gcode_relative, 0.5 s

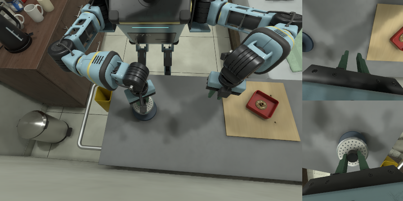R 514 -21 103, 0 0 -100, 47 -88 0, 29. L 506 275 172, 0 0 -100, 21 98 0, 25. Base. Camera 763 59 709, -39 -6 -92, -5 100 -5

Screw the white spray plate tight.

T1 G91 G1 X0.8 Y0.7 Z-0.1 A0.0 B0.0 C-48.7 S0.0
